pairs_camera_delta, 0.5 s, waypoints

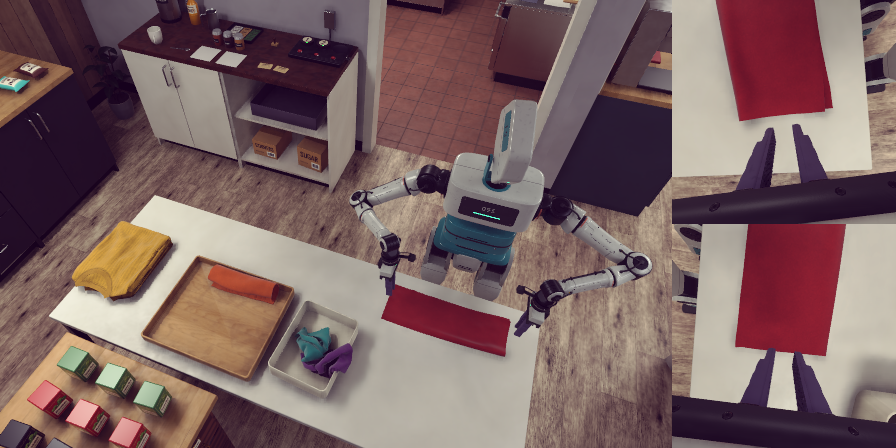R 224 269 1910, 8 77 64, -38 61 -69, 26. L 705 408 1796, -17 69 70, 35 -63 70, 26. Base. Camera 1721, -1 -64 -77

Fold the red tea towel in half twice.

R: position x=+1 y=+1 z=+0 rotation rx=+0.3 ry=+0.1 rz=+0.1 | L: position x=+1 y=+0 z=+0 | base forward=+0 left=+0 turn_left=+10.5
